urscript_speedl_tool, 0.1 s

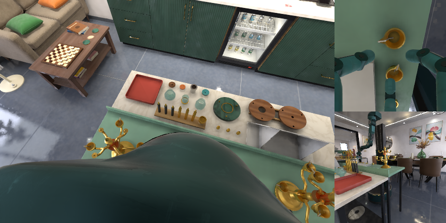R 418 852 -79, 1 100 -6, -71 -3 -70, 55, tips 0 -36 152, 31 18 153, -31 18 153. Base. Camera 1719, 0 89 46, 100 0 0

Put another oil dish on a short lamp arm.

speedl(in_tool([0.064, -0.005, 0.081, 0.07, -0.13, 0.35]), a=5)
rq_move(161)
set_thumb([0.000, 0.000, 0.000])
set_index([0.000, 0.000, 0.000])
set_middle([0.000, 0.000, 0.000])
set_base([0.000, 0.000, 0.00])
